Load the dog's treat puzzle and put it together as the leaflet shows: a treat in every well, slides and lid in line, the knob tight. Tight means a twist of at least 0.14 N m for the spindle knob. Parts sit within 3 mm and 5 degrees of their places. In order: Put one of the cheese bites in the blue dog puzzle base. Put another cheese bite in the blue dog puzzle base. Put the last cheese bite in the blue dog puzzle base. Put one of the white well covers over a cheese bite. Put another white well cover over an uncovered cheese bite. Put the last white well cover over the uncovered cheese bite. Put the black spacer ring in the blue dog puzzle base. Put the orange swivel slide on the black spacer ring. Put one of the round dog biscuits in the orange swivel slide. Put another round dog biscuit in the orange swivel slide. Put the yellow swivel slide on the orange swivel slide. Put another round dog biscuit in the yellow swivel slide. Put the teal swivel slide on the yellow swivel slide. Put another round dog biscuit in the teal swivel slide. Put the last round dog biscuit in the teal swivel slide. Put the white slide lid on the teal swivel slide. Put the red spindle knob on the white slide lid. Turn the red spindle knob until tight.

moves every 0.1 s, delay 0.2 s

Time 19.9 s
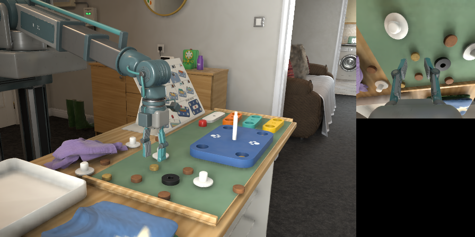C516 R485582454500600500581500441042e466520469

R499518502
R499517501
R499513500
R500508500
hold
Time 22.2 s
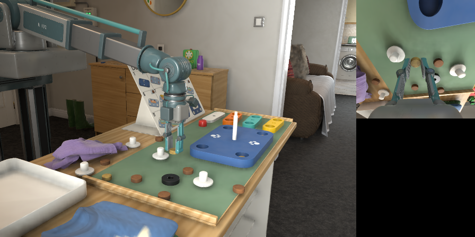C516 R503580469500600500581500441025e482518481

R544493534
R536497528
R527501522
R516503513
hold
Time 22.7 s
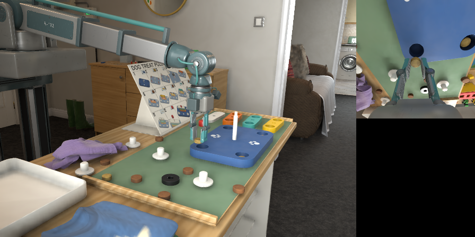C516 R520578482500600500581500441025e498517492

hold
hold
R499505500
R499509501
R499512501
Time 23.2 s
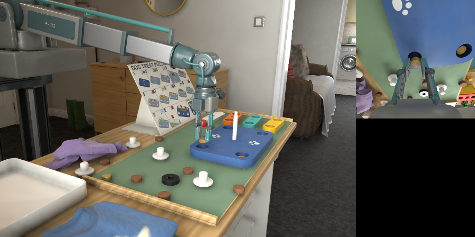C516 R522579484500600500581500441025e500518493

R499512501
R499509500
R499506500
hold
R499502500500500500504
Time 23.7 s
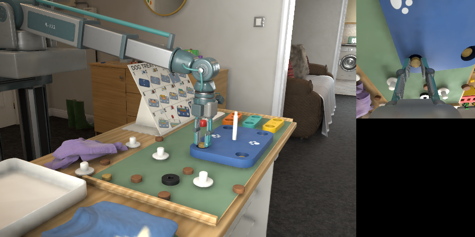C516 R522583484500600500581500441025e499521494

hold
R500501500
hold
hold
hold
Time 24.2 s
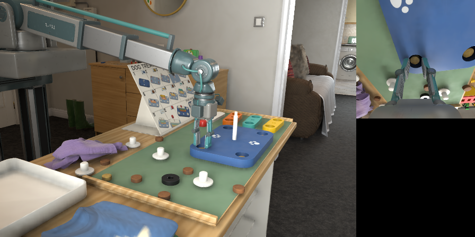C516 R521584484500600500581500441029e499522494

hold
R500500500500500500471
hold
hold
hold
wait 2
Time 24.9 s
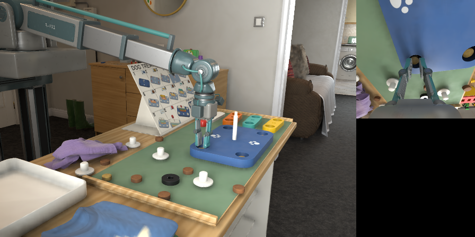C516 R522584484500600500581500441000e499522494

R499500500
R498500500
R498503500
R498507500
R499509500
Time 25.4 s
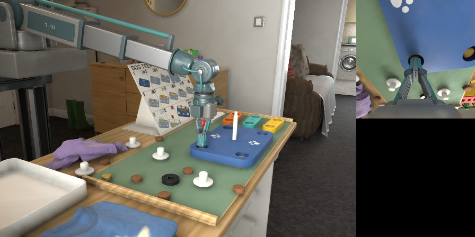C516 R521584484500600500581500441000e499522494

R500508500
R500506500
hold
R501502500
hold
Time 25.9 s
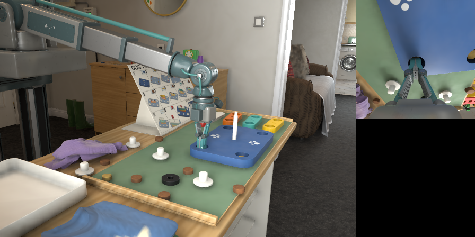C516 R521587484500600500581500441000e499524494

R503502500
R504502500
hold
R503501500
R502498500
R501493500
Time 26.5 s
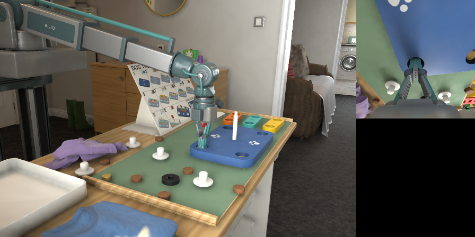C516 R522587484500600500581500441000e500524494

R499489500500500500530
R498488500
R498492500
hold
R499499500
